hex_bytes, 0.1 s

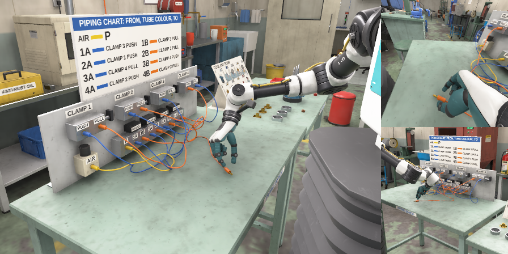R 131 488 877, 24 88 -42, -87 0 -49, 14, tips 15 26 124, 15 68 125, 6 43 74, -10 40 66, -21 39 59. Base. Camera 528, 0 38 92, 100 -1 0

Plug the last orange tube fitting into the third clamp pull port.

7DE80C8367E87FE82BDB1800800800800800800800800800800800800800800800800800800
